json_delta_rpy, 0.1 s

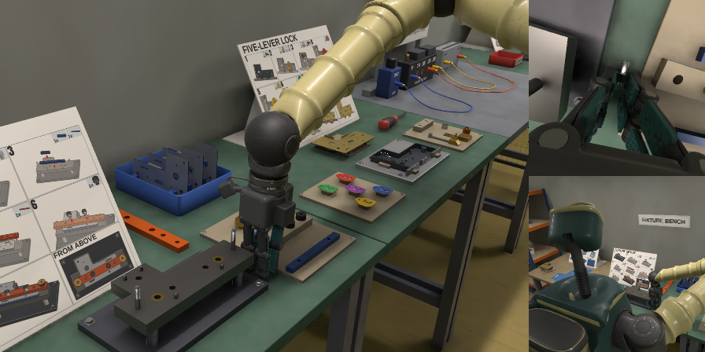R 639 -26 27, 3 0 -100, -7 -100 0, 13. Camera 186 718 594, 47 -77 -42, -84 -54 5

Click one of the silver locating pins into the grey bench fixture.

{"arm": {"position": {"x": -0.2, "y": 0.4, "z": 7.3}, "rotation": {"roll": 1.2, "pitch": 1.3, "yaw": -1.5}, "grip": 0.00}}
